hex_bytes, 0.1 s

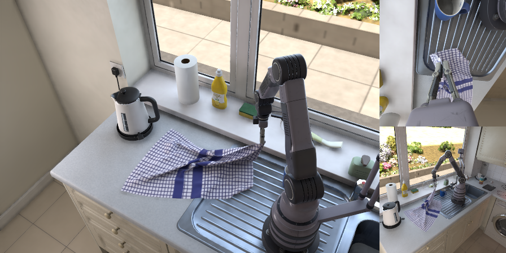R 212 1078 963, 1 99 -15, -7 -15 -99, 1. Camera 1272, -5 71 70, 100 7 0

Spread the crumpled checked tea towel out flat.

8498278DF7A78158DCFFF
